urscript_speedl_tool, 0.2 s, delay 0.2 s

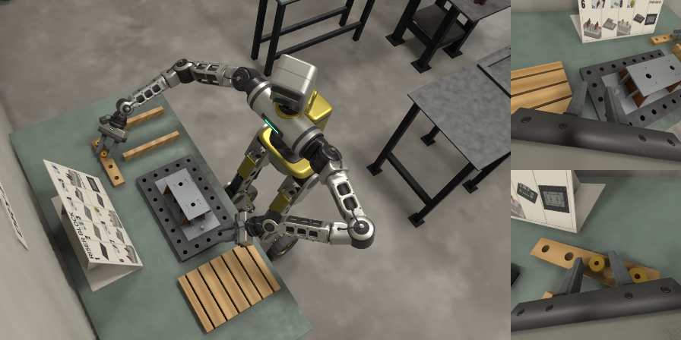R -423 1646 1007, -37 60 -71, -89 0 46, 42. L 61 1516 618, -79 61 -1, -2 0 100, 30. Base. Camera 1658, 10 86 51, 99 -12 0

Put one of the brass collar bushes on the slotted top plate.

speedl(in_tool([0.001, 0.001, 0.002, 0.00, 0.00, 0.00]), a=5) # right
rq_move(237) # right
speedl(in_tool([0.000, 0.000, 0.000, 0.00, 0.00, 0.00]), a=5) # left
rq_move(186) # left
set_base([0.000, 0.000, 0.00])
